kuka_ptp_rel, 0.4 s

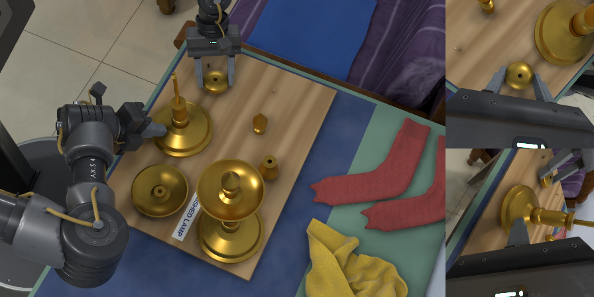R joints 75 5 -110 123 -51 -66 -128, 400 72 829, 51 51 -69, 49 49 72, 0. L joints 83 51 -107 115 -47 -9 -103, 473 232 812, 15 -39 -91, -94 -35 0, 55. Torso joints 705. Camera 710 -479 1983, -13 42 -90, 96 28 -1

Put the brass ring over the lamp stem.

R: PTP_REL {A1 -0.01, A2 0.02, A3 -0.01, A4 -0.05, A5 0.11, A6 0.04, A7 -0.12}
L: PTP_REL {A1 5.39, A2 1.16, A3 2.28, A4 3.90, A5 -5.13, A6 2.98, A7 5.07}
L: GRIP(45.0)
